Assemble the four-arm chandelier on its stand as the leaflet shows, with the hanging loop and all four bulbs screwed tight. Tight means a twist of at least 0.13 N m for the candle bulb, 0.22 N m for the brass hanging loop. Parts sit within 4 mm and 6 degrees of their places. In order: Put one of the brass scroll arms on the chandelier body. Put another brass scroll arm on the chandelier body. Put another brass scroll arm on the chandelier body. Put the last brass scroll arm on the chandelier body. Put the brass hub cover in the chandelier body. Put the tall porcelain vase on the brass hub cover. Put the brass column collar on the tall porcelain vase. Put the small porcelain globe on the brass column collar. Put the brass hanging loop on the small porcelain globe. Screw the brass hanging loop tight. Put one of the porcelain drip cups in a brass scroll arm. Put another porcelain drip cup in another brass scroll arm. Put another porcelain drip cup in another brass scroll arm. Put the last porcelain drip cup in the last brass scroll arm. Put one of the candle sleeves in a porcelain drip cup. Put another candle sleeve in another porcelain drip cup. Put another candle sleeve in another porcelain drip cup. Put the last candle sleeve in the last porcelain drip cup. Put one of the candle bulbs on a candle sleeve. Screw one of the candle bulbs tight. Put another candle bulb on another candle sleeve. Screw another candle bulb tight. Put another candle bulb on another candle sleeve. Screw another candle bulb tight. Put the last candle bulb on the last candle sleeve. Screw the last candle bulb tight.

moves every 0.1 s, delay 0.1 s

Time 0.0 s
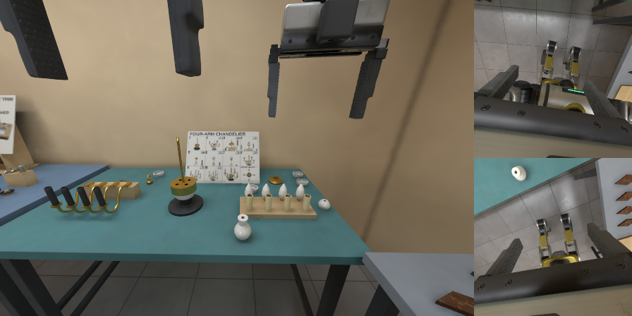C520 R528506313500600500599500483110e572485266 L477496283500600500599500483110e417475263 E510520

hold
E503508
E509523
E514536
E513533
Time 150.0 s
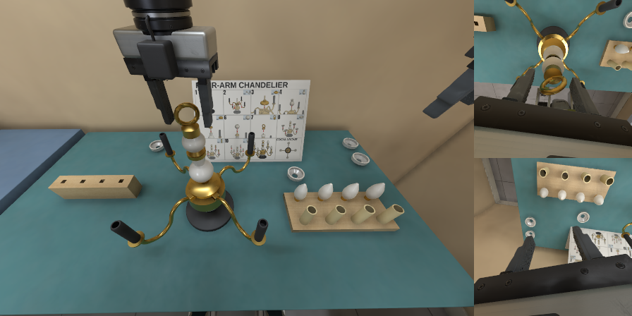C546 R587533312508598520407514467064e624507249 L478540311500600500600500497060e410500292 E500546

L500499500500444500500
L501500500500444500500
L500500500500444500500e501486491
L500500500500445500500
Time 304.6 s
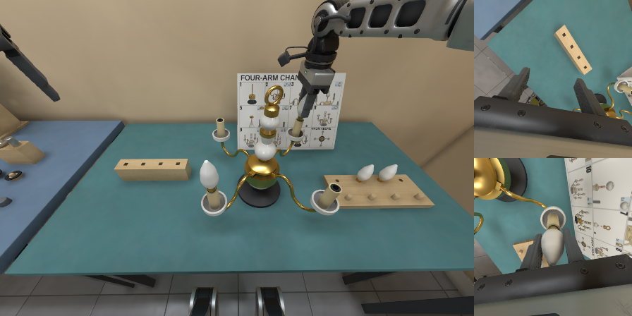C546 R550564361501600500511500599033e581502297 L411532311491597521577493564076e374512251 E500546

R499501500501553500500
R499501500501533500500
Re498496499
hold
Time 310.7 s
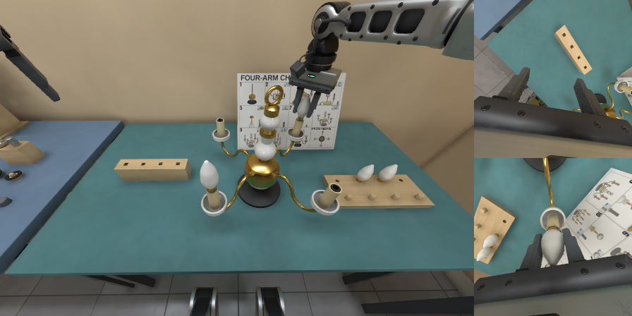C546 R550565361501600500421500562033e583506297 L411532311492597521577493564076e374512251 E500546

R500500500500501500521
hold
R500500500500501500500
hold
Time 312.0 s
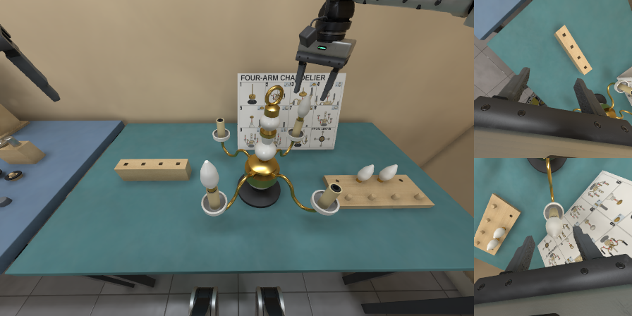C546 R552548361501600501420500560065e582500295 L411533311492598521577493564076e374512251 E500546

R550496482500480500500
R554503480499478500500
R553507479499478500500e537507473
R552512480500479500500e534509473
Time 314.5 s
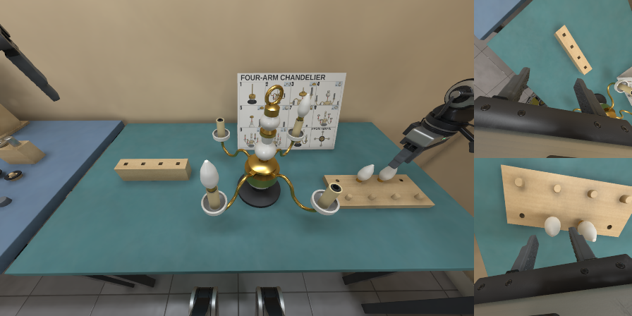C546 R625593333500600500407500463052e623523263 L411532311492597521577493564076e374512251 E500546

R500527500
R500526501
R500521501
R500515500
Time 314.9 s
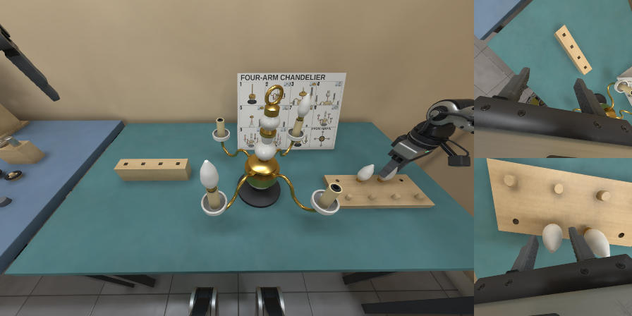C546 R625604334500600500407500463052e622526266 L411532311492597521577493564076e374512251 E500546

R500507500
R500502500
hold
R500500500500500500460
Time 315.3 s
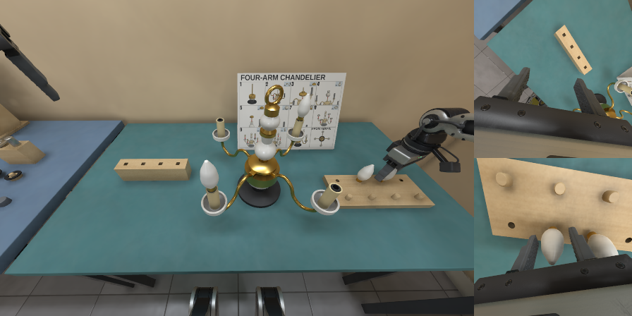C546 R625608334500600500407500463052e622527267 L411532311492597521577493564076e374512251 E500546

R500500500500500500460
R500500500500500500466
hold
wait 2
R500490500
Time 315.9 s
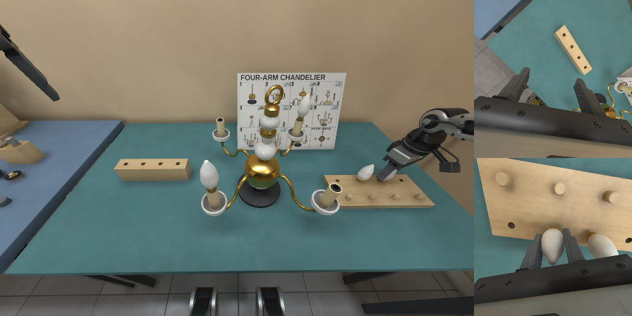C546 R625608334501600500407501463033e622527267 L411532311492597521577493564076e374512251 E500546

R500479500500499500500
R497467499500496500500
R493459497499491500500
R487456494499481500500
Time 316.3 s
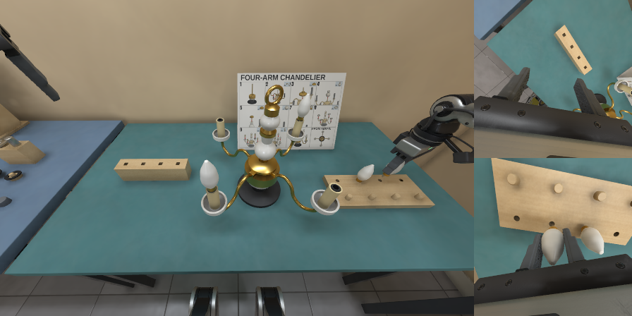C546 R624597333501600500409501459033e623525264 L411532311492597521577493564076e374512251 E500546

R481458490500472500500
R477460489500468500500
R476461488499467500500
R476463489499467500500
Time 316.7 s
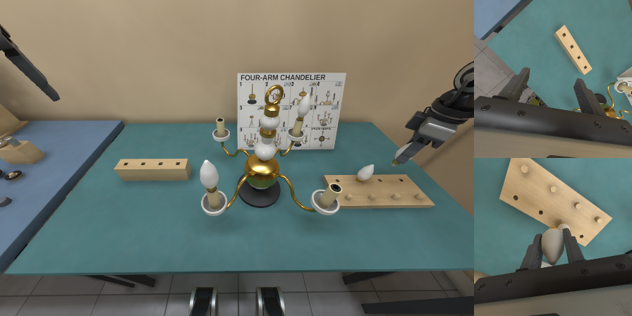C546 R615579329501600501434501425033e625522258 L411532311491597521577493564076e374512251 E500546

R476465489499467501500
R476468489499467501500
R476471489499467500500
R477475489499467500500
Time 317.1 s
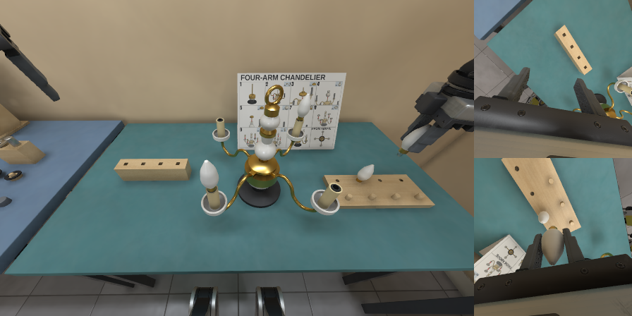C546 R605564324501600500479500402033e625519256 L411532311491597521577493564076e374512251 E500546

R477478489499467500500
R476482489500467501500e499492499
R476485489500467501500
R477489488499467500500
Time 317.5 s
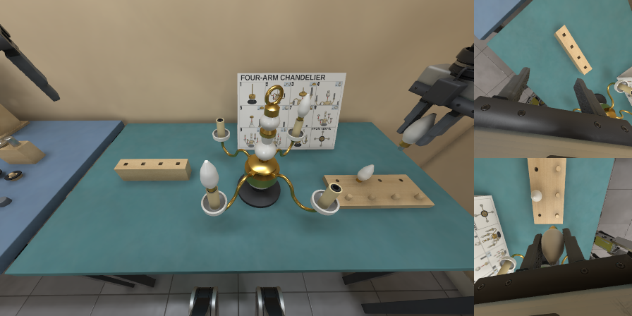C546 R594555319500600501530500405033e625517256 L411532311491597521577493564076e374512251 E500546

R477493488499467500500
R476496489500467500500
R476498489500467500500
R477499489499468501500
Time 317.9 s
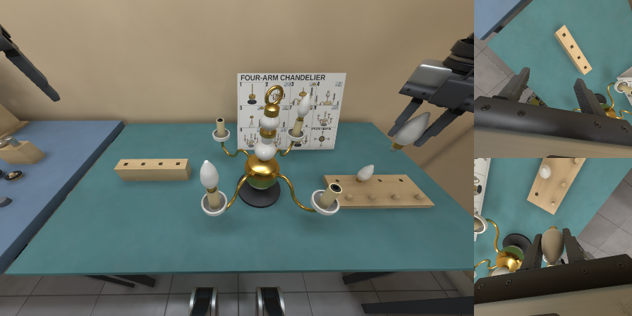C546 R584552314501600500573500432033e624515257 L411532311491597521577493564076e374512251 E500546

R477500489499468501500e498495503
R477500489500467500500e497494504
R476499489500467500500e497495506
R476500489500467501500e496496507
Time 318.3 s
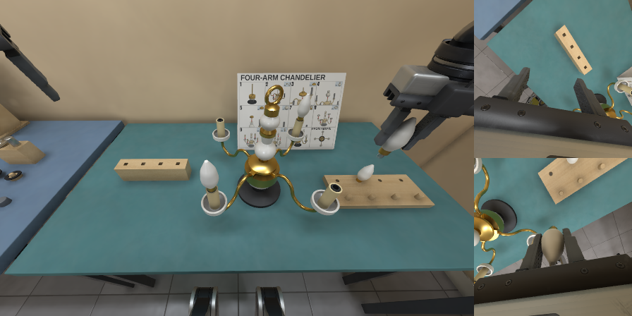C546 R574551309501600500597499476033e623513259 L411532311492598521577493564076e374512251 E500546

R477500488500467501500e496495506
R477500489500467500500
R476500489500467500500
R476502489499468500500
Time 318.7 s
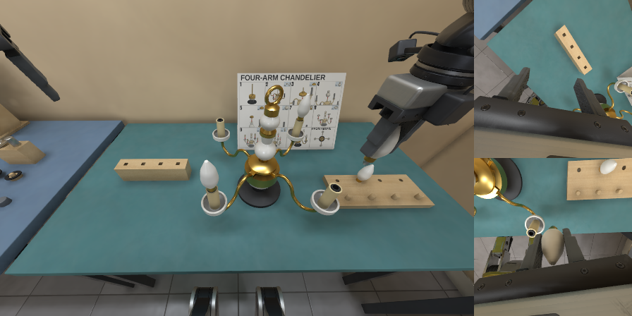C546 R563551304500600500596499526033e621511262 L411532311492597521577493564076e374512251 E500546

R477503489499468500500
R479506489500469501500
R481509490500473501500e494497509
R486511493500481500500
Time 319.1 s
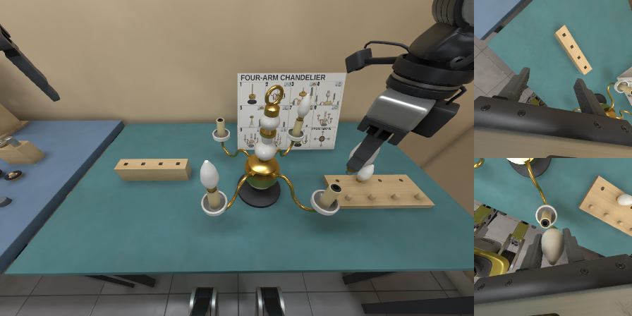C546 R553554299500600500573500568033e618510267 L411532311491597521577493564076e374512251 E500546

R492512496500488500500
R496509499
R499503500
R500500500500500500500
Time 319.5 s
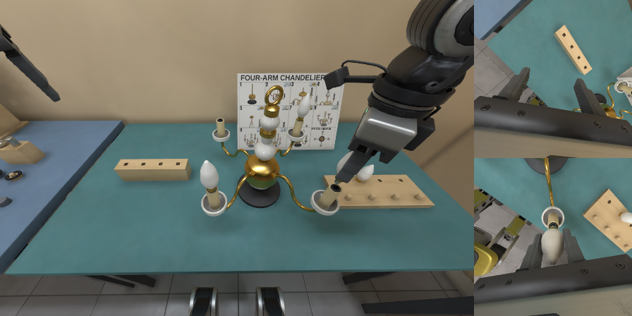C546 R550558298500600500562500579033e616510270 L411532311491597521577493564076e374512251 E500546

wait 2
R501501499
R502503498
R502504498
R502504499499500500500
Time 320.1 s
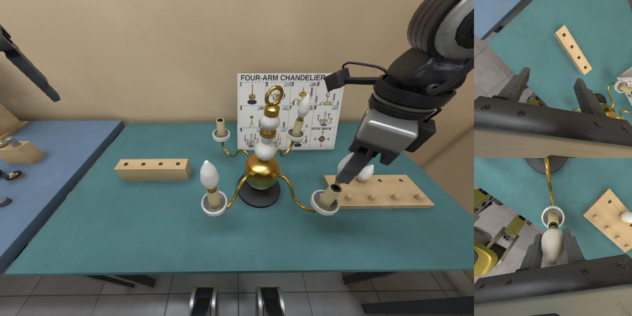C546 R551558297500600500562500579033e617510270 L411533311492597521577493564076e374512251 E500546

R501504499
R501504500
R500504500
R500504500
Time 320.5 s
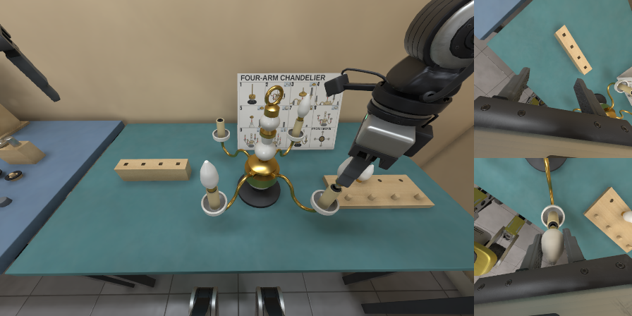C546 R551560297500600499562501579033e617511269 L411532311492597521577493564076e374512251 E500546

R500504500
R500505500
R500505500
R500504500
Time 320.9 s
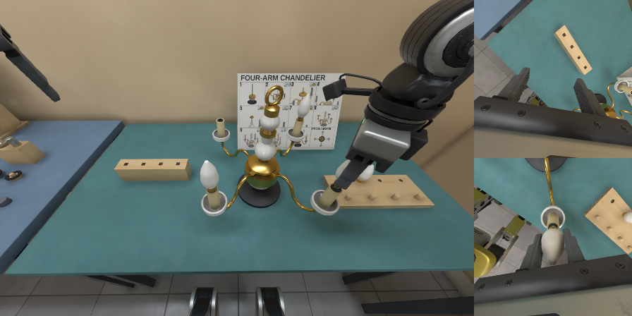C546 R551562297500600499562501579033e618512270 L411533311492597521577493564076e374512251 E500546

R501503500
hold
hold
R500501500500508500500
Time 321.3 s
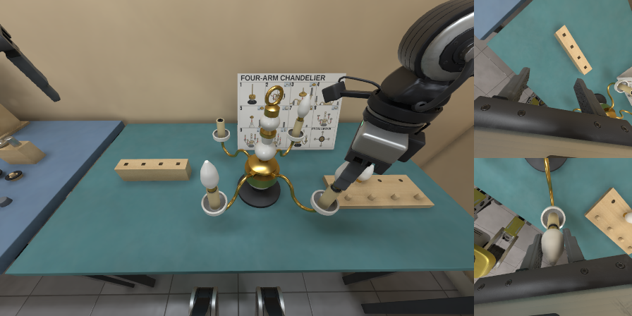C546 R551563297500600499562501579033e618513270 L411533311492597521577493564076e374512251 E500546

R500500500500519500500
R500500500500535500500e501495497
R500500500500549500500
R500500500500555500500
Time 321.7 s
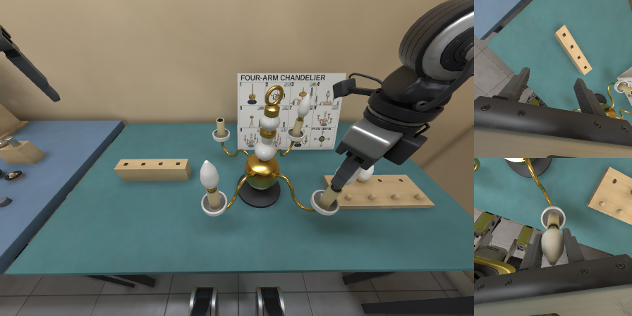C546 R551563297499600499587501549033e618512269 L411533311492598521577493564076e374512251 E500546

R501501500500556500500e500495497
R501501500500556500500
R500501499500556500500
R500500499500556500500e500495497
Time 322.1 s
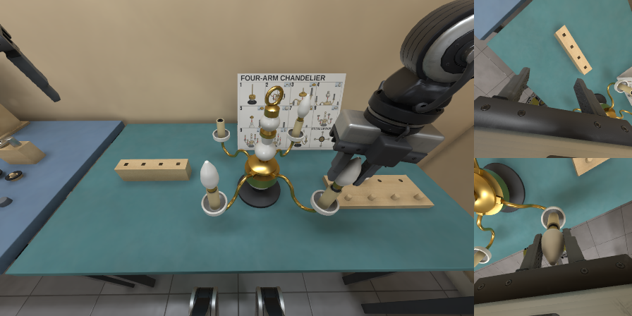C546 R551563297499600500594501466033e618510268 L411533311492597521577493564076e374512251 E500546

R501500500499556500500
R501500500499556500500
R501501499500556500500e499493497
R500501499500556500500
